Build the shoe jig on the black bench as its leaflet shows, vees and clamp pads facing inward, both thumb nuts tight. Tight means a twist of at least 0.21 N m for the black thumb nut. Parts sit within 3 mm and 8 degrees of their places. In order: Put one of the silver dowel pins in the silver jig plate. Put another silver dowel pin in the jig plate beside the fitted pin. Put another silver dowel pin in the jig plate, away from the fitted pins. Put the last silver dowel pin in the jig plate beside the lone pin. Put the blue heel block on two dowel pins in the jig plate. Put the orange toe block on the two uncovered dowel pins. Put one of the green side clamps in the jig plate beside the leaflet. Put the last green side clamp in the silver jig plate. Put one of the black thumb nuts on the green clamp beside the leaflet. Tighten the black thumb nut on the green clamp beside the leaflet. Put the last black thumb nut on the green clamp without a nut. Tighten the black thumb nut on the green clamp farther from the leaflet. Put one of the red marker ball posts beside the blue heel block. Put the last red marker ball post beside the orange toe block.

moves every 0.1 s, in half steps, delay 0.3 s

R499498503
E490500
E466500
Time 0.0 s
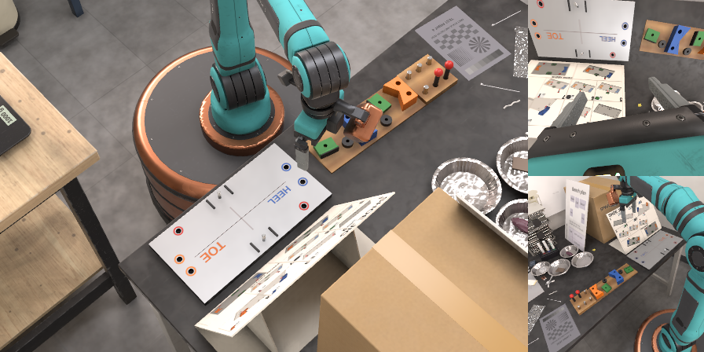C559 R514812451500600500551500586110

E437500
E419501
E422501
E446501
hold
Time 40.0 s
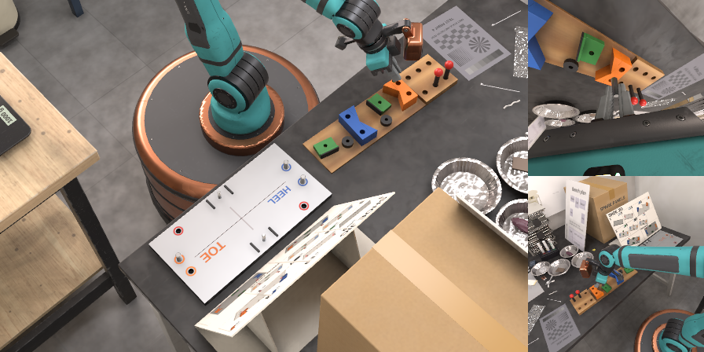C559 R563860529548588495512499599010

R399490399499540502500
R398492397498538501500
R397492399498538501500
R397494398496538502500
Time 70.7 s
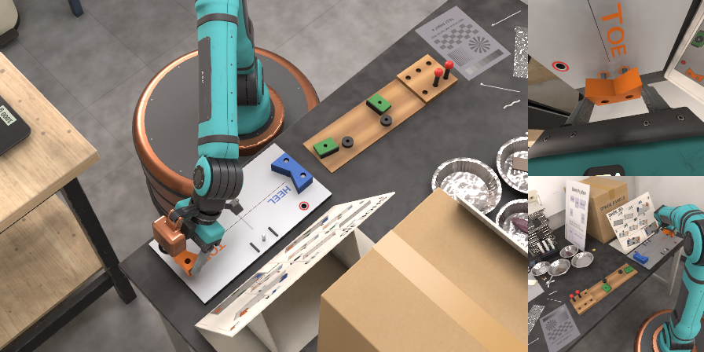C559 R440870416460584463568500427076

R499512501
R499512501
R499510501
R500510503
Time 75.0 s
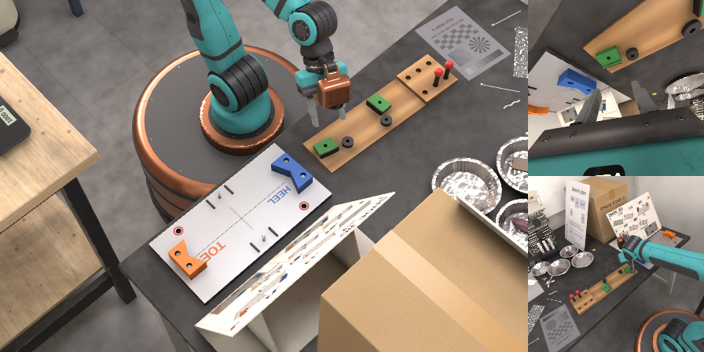C559 R525856497518584448594502534054

R592522586504464497500
R582526577501468498500
R568532560501474498500
R551536545501480498500
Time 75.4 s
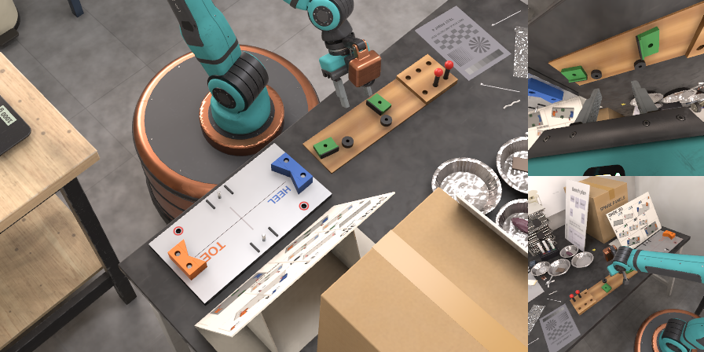C559 R542859514529584454584501555054

R534534525
R518532510503494500500
hold
hold
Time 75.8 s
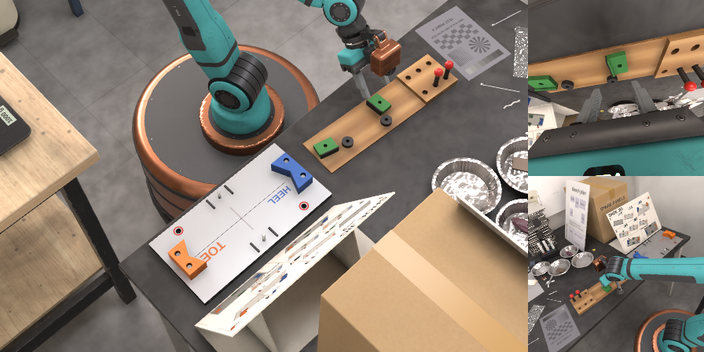C559 R553864524536584459574501567054

R499500501
hold
hold
R500498500
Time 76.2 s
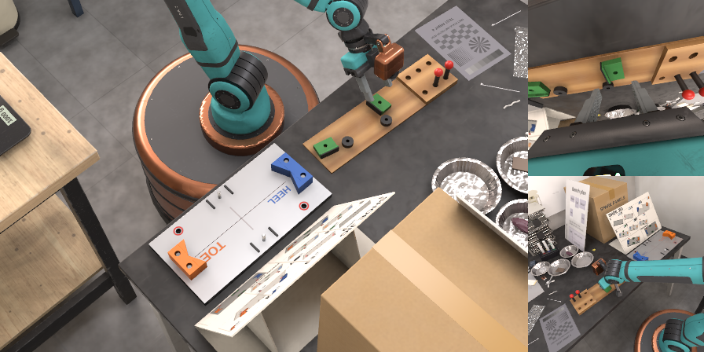C559 R555868524536584460573500568054

hold
hold
R499500499
hold
hold
R500498500
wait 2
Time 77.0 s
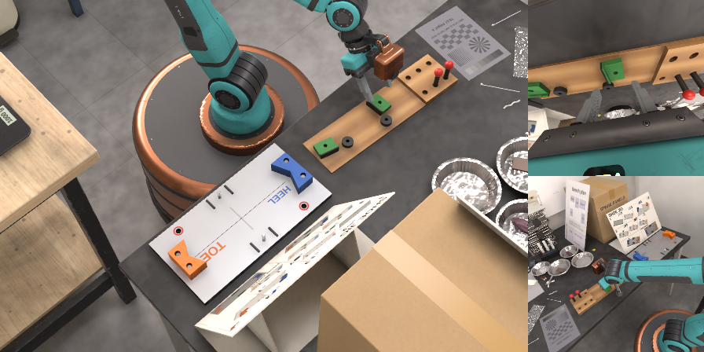C559 R555868524536584460573500568054

R501516499499500499500
R503532497
R504546496
R504544496
R504536496
R503524497
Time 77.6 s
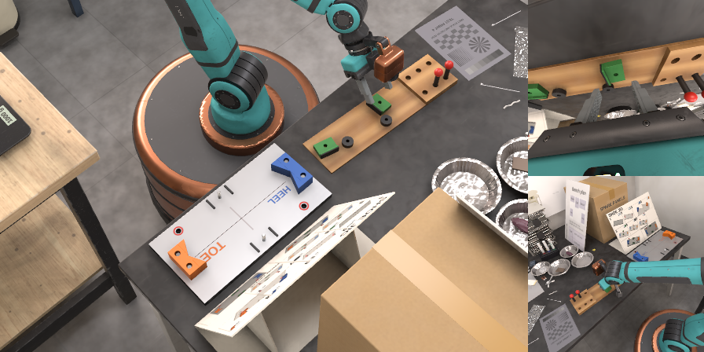C559 R555871524537584460573500568054

hold
hold
hold
R499498501500500500460
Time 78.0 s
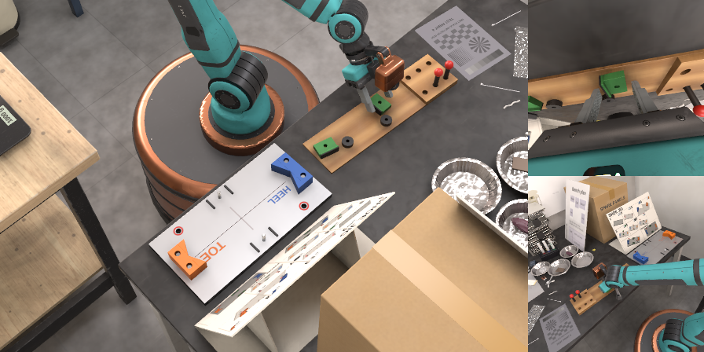C559 R556878523537584460573500568054

R500498500500500500460
R500498500500500500460
R500498500501500499490
R499498501501500499490
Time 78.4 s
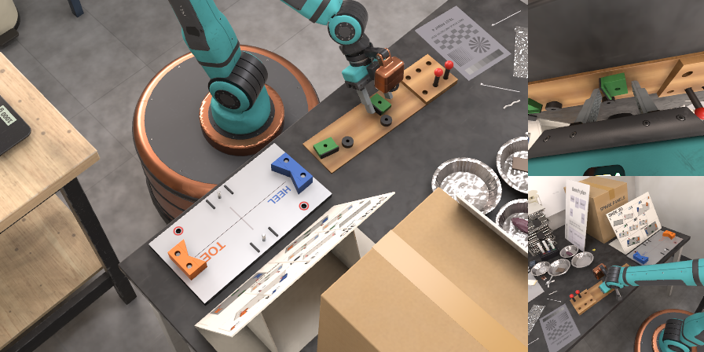C559 R556878523537584460573500568048

R499498501500500500490
hold
hold
hold
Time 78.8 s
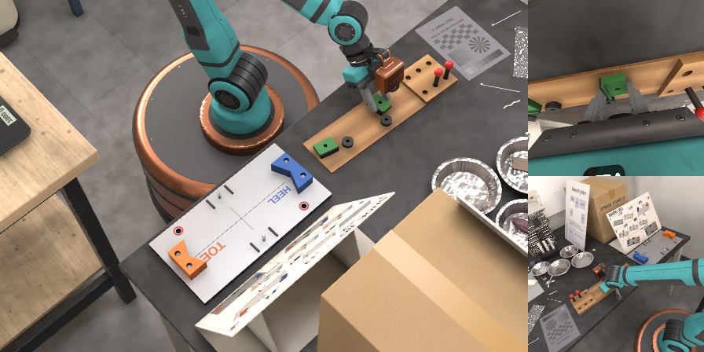C559 R556878523537584460573500568038

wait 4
R497498503
hold
hold
hold
R497484500
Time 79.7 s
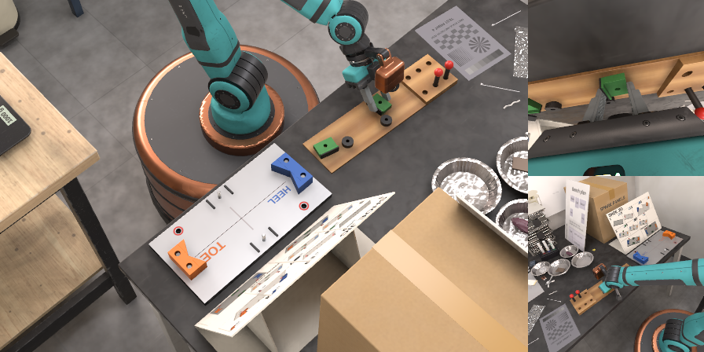C559 R556878523537584460573500568038

R497470497
R490454488500506500500
R479448475500512500500
R462446452500522500500
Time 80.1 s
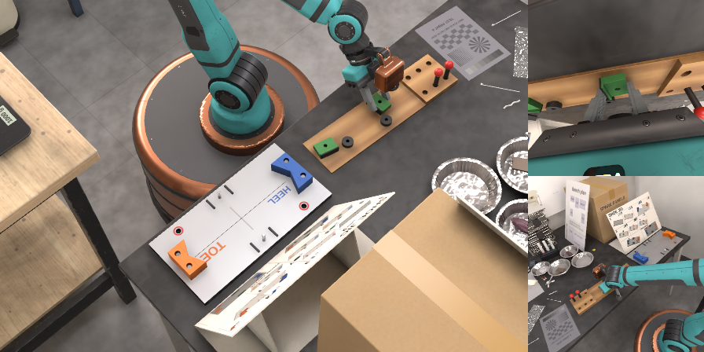C559 R556877523537584460573500568038

R447450433500532500500
R436456417500540500500
R429462411497544500500
R425470406497546501500
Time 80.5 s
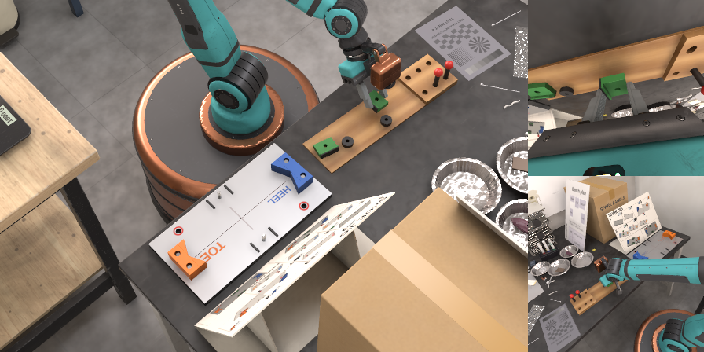C559 R552869517534584458579500562038

R424474405497546501500
R425480405499546502500
R425482407499546502500
R425484405499546502500
